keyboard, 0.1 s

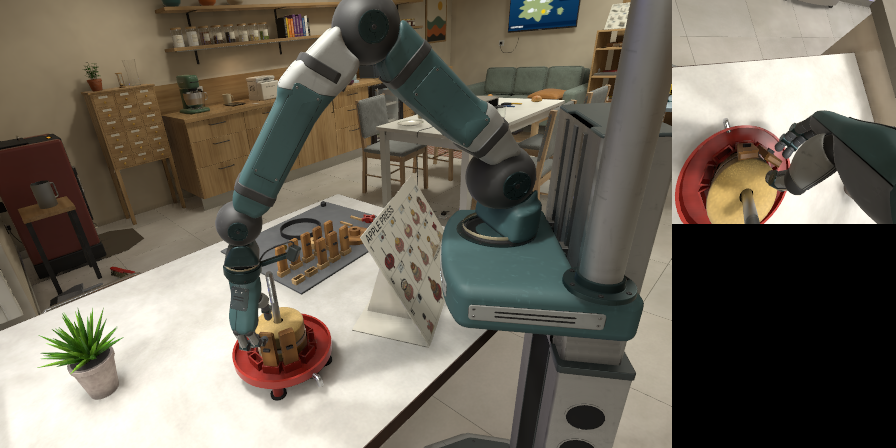R -189 496 623, 9 83 56, -32 55 -77, 29, tips 15 25 124, 24 69 125, 7 69 125. Base. Camera 656, -4 42 91, 100 9 0

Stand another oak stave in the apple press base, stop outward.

> a3 r10 e1 x1
